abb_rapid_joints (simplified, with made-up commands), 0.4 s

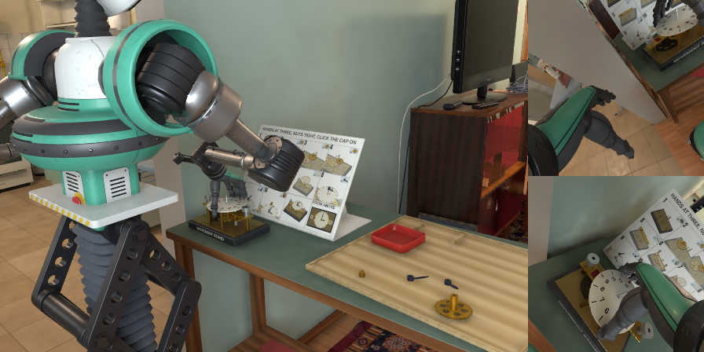R joints 49 12 -86 93 12 -70 69, 407 116 901, 4 1 -100, 94 33 4, 96, tips 15 -19 120, 21 111 121, 4 108 125, -13 107 121, -27 100 105. L joints -57 20 37 139 45 -54 -8, 229 382 941, 0 1 -100, -100 0 0, 96, tips 15 12 123, 21 -106 124, 4 -106 125, -13 -107 122, -28 -104 102. Torso joints 396. Base. Camera -470 -890 1390, 69 66 -29, 68 -73 -5
T_ROB_R: MoveAbsJ [48.9,12.1,-86.2,93.4,12.4,-70.4,69.3], v10, fine, tool0;
T_ROB_R: g_MoveTo 96.0;
T_ROB_R: Set_thumb [15.4,-18.7,119.5];
T_ROB_R: Set_index [21.4,110.9,121.4];
T_ROB_R: Set_middle [4.3,107.8,124.6];
T_ROB_R: Set_ring [-12.7,106.5,120.8];
T_ROB_R: Set_little [-27.4,100.1,104.5];
T_ROB_L: MoveAbsJ [-56.7,20.2,36.9,138.6,45.4,-53.7,-8.0], v10, fine, tool0;
T_ROB_L: g_MoveTo 96.0;
T_ROB_L: Set_thumb [15.0,12.0,123.1];
T_ROB_L: Set_index [21.1,-105.7,124.2];
T_ROB_L: Set_middle [4.0,-106.2,125.3];
T_ROB_L: Set_ring [-12.6,-106.9,121.5];
T_ROB_L: Set_little [-28.2,-104.4,102.2];
Set_torso [395.8];
Set_base [0.0,0.0,0.0];

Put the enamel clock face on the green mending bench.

T_ROB_R: MoveAbsJ [48.9,12.2,-86.2,93.9,12.3,-70.8,69.4], v10, fine, tool0;
T_ROB_R: Set_thumb [13.9,-13.2,121.0];
T_ROB_R: Set_index [21.2,105.4,123.4];
T_ROB_R: Set_middle [4.3,104.8,125.6];
T_ROB_R: Set_ring [-12.5,106.6,120.8];
T_ROB_R: Set_little [-28.0,102.0,103.8];
T_ROB_L: MoveAbsJ [-56.8,20.2,36.9,138.6,45.4,-53.7,-8.0], v10, fine, tool0;
